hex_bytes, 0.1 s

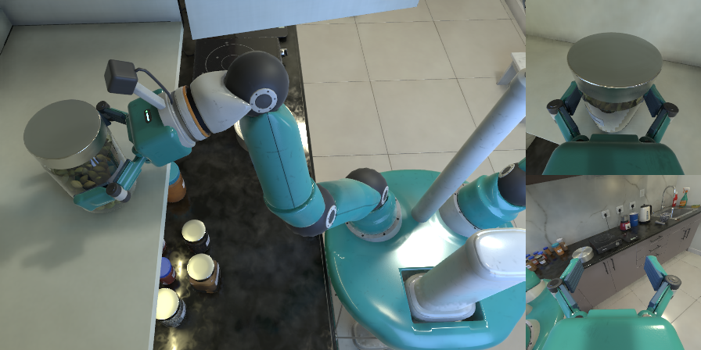R 741 694 864, -89 7 44, 45 14 88, 96. L -220 385 238, -92 28 -29, -30 0 95, 94. Camera 1094, 0 86 50, 100 0 0

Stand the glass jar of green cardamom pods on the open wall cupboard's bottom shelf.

800800800800800800000800800800800800800000
